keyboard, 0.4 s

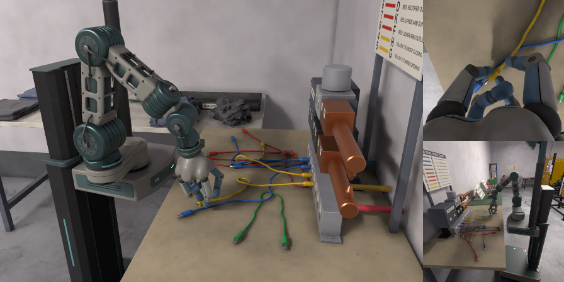R -39 563 926, 17 98 10, 53 0 -85, 12, tips 0 -13 160, 45 0 157, 0 17 159, 23 0 98. Base. Camera 601, -1 38 93, 100 2 0

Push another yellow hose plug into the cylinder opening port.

> r3 x12
